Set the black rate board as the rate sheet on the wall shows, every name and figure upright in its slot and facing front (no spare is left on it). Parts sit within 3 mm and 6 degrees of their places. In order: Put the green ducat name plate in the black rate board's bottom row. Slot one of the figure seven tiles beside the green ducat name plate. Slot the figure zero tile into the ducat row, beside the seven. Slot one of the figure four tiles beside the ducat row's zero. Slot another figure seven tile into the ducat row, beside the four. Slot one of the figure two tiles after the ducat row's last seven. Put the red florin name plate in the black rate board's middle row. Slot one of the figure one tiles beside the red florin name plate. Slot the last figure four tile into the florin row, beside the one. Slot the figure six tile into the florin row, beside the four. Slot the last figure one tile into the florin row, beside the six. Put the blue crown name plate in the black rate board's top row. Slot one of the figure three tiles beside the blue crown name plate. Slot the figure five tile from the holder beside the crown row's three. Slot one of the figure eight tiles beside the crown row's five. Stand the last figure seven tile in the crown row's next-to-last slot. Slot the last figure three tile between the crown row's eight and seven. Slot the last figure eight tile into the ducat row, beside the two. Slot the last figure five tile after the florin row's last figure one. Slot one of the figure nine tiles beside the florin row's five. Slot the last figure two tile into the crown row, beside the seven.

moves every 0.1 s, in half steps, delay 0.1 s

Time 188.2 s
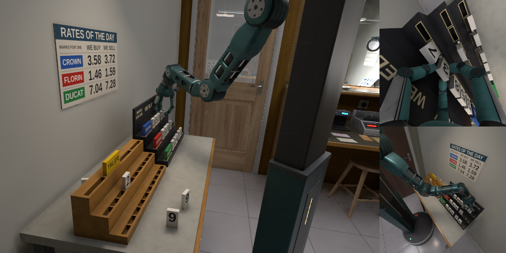C518 R469582561484599505533510406035t500474653i521512653m477513652e526539492

R505458458503496503500t500502500m502499500
R507460423503492503500
R506460393504488505500
R498458373505484503500
R487458369505482503500
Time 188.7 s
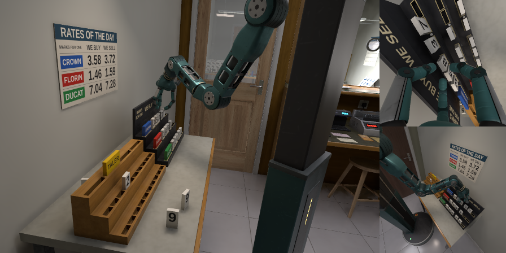C518 R470571543480598507539514409033t500475653i522513653m478513653e530544483

R476462368504480502500
R470466370503478500500
R468466374503476500500
R469466379504476502500
R464468378504478502500
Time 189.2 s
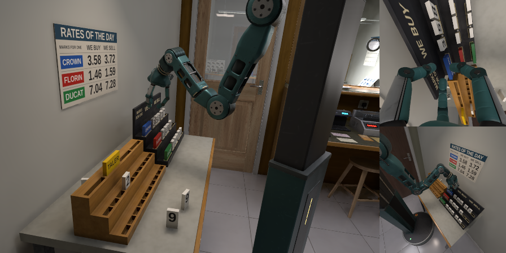C518 R463561510477597508555520419033t500475653i522513653m478512653e533549468

R458470374503476500500
R457472373503476500500
R460476376503476500500
R461472375504476502500
R463468374504476502500
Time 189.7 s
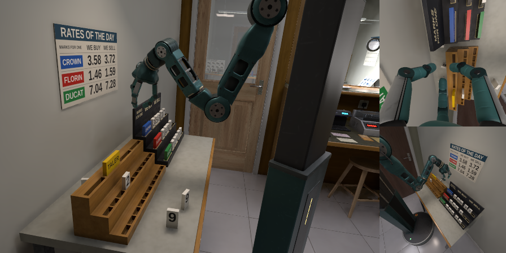C518 R453553477475596507570524433033t500475653i522513653m478512653e528548459

R464470378503478500500
R465476389503480500500
R473482419503486500500
R483488450501490502500
R493494478
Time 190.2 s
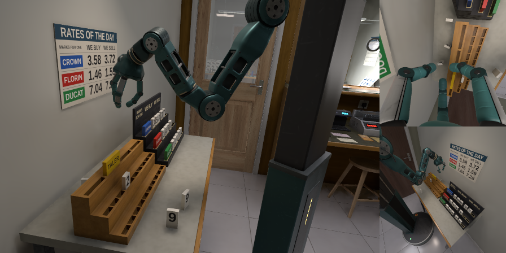C518 R445547450473596507580527447033t500475653i522513653m478512653e519544447

hold
R501500502
hold
B500500499
B500500493
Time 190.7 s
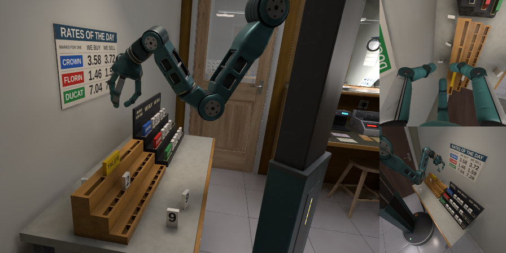C518 R444547448472596506581527448033t500475653i522513653m478512653e519544446

B500500481
B500500466
R501500504 B500500452
B500500441
B500500432
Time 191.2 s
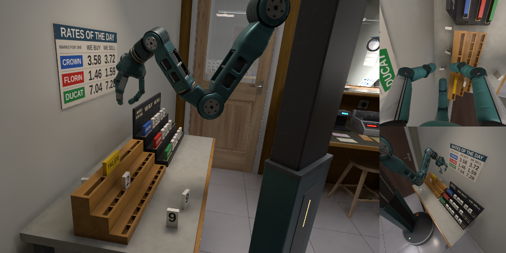C518 R446547462473596509575527439033t500475653i522513653m478512653e519544451

R501500501 B500500426
B499500423
B499500422
B500500425
B500500429
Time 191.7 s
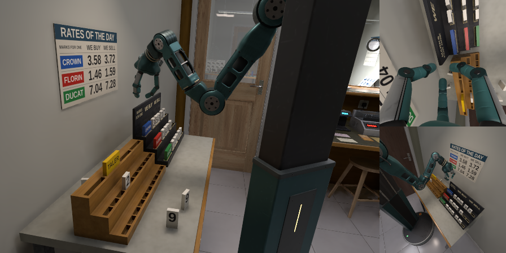C518 R456547495476596516556527421033t500475653i522513653m478512653e524544464

B499500438
B499500448
B500500460
R499498497 B500500474
B500500489
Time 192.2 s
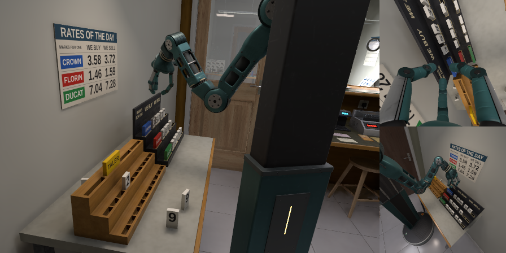C518 R469547517480596520540527412033t500475653i522513653m478512653e530544474

R497500497 B507500498
B520500501
B536500502
B549500504
B557500504
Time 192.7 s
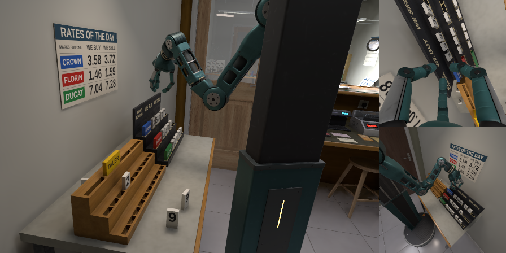C518 R468546526480596521538528412033t500475653i522513653m478512653e529544482

B559500503
B556501503
B548501502
B536501501
B520500499
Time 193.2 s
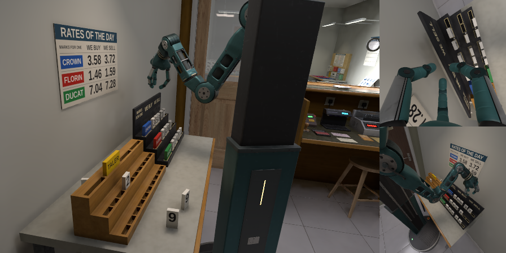C518 R461547556480596520538526412033t500475653i522513653m478512653e522544510

B507500503
B500500511
B499500524
B499500538
R497502501 B499501551
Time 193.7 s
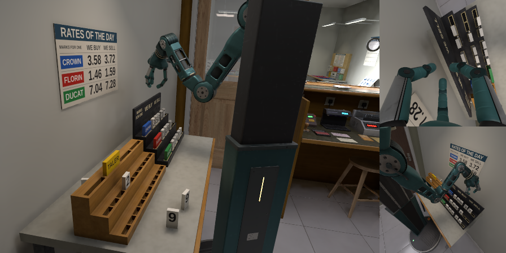C518 R457546552479596520543527414033t500475653i522513653m478512653e520544514

R497502503 B500501561
B501501570
B500500575
B500500578
B500500578
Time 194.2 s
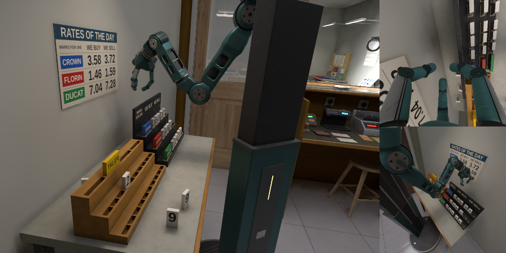C518 R443547526475596514562527426033t500475653i522513653m478512653e514544503

B500500576
R499500502 B500500571
B500500563
B500500553
R501500501 B500500541
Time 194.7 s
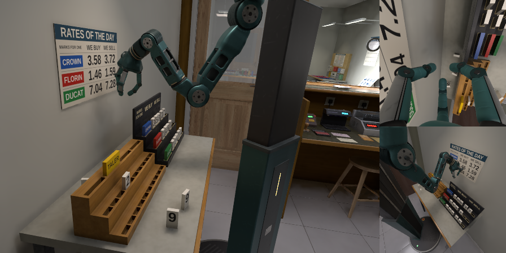C518 R436547494472596507579527445033t500475653i522513653m478512653e510544489

B500500528
B500500514
R501500504
hold
hold
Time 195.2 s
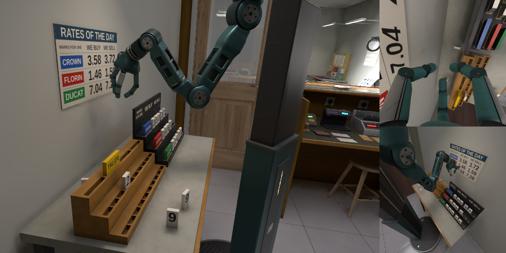C518 R435547485472596505582527450033t500475653i522513653m478512653e510544485

hold
hold
E504500
E523501
E554501
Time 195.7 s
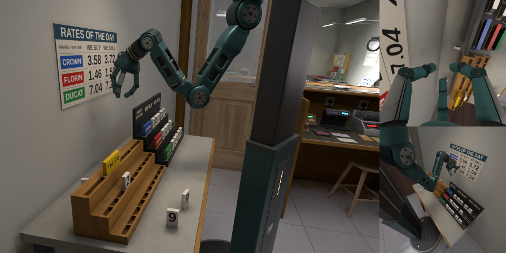C518 R435547485472596505582527450033t500475653i522513653m478512653e510544485

E587501
E609501
E611502
E593502
E560501
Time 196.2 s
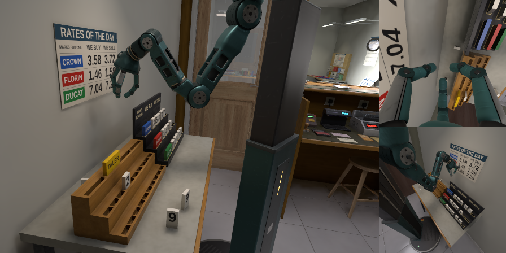C518 R435547485472596505582527450033t500475653i522513653m478512653e510544485

hold
hold
hold
hold
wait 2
R496516502502496494500
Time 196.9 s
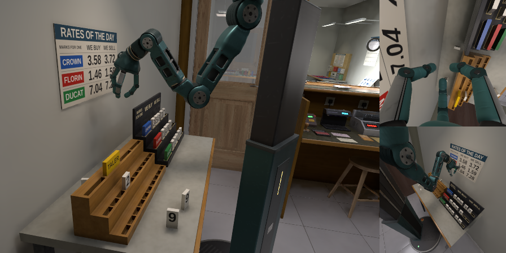C518 R435547485472596505582527450033t500475653i522513653m478512653e510544485

R492536504504488486500
R482568508507478474500
R474596513511468466500
R476622515513466460500
R484634514513470458500
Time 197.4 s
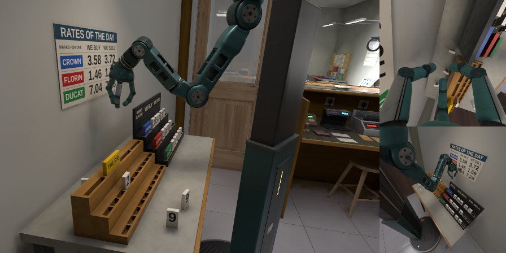C518 R433560487488599508592514464033t500475653i522513653m478512653e508543487

R498638508511488464500
R508634502509510472500
R514616500507532474500
R514592502503544472500
R512566504500538480500
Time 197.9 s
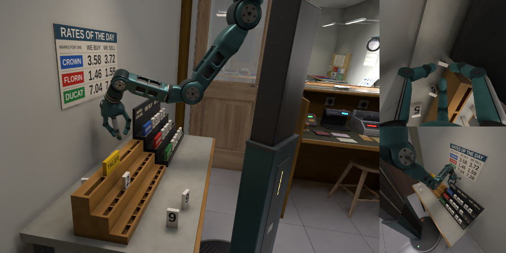C518 R433594489520597515593486466033t500475653i522513653m478512653e503540486

R510546504500524488500
R508526502500510494500
hold
hold
R500498500
